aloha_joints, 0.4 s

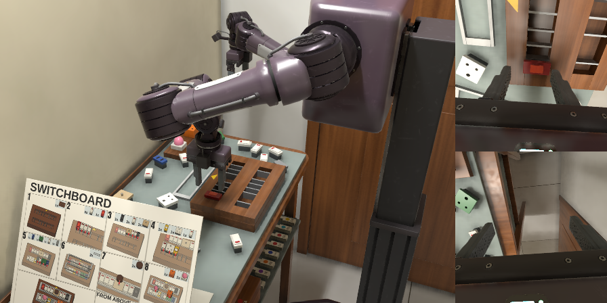R joints 21 15 16 82 26 -108 -45, 506 -451 185, 0 0 -100, 0 -100 0, 110. L joints 71 25 -101 100 -74 -20 74, 376 59 113, 0 0 -100, -100 -1 0, 58. Torso joints 847. Base. Camera -138 1081 935, 35 -77 -53, -91 -40 -1
[1.237, 0.437, -1.763, 1.745, -1.284, -0.354, 1.292, 0.52, 0.374, 0.269, 0.277, 1.427, 0.453, -1.893, -0.791, 1.00, 0.847, 0.000, 0.000, 0.000]

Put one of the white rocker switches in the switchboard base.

[1.238, 0.443, -1.763, 1.771, -1.289, -0.366, 1.313, 0.52, 0.354, 0.269, 0.284, 1.461, 0.456, -1.905, -0.796, 1.00, 0.847, 0.035, 0.000, 0.000]
